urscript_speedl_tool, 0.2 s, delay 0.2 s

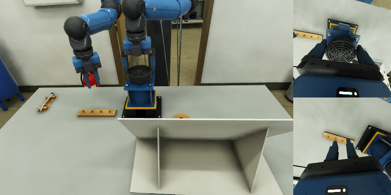R -246 390 595, 0 100 0, 91 0 41, 28. L -47 339 598, 0 100 0, 100 0 -7, 93. Camera 525, -4 63 78, 100 6 0

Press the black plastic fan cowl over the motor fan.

speedl(in_tool([0.000, 0.000, 0.000, 0.00, 0.00, 0.00]), a=5) # right
rq_move(180) # right
speedl(in_tool([-0.002, -0.006, 0.003, 0.00, 0.00, 0.00]), a=5) # left
rq_move(11) # left
